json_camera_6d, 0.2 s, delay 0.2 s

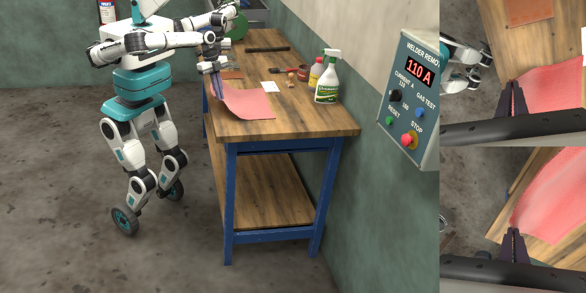R 1 -219 1690, 22 90 39, 83 -38 40, 3. L -13 -374 1923, -1 83 55, 100 -1 3, 5. Camera 1763, 1 -83 -55
{"right": {"position": [0.001, -0.219, 1.690], "rotation": [-0.507, -0.237, 0.829, 0.834, -0.377, 0.402], "gripper": 0.003}, "left": {"position": [-0.013, -0.374, 1.923], "rotation": [-0.036, -0.550, 0.834, 0.999, -0.014, 0.034], "gripper": 0.005}}

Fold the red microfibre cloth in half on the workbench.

{"right": {"position": [-0.006, -0.259, 1.628], "rotation": [-0.496, -0.297, 0.816, 0.835, -0.421, 0.354], "gripper": 0.000}, "left": {"position": [-0.035, -0.416, 1.862], "rotation": [-0.117, -0.548, 0.828, 0.993, -0.050, 0.107], "gripper": 0.007}}
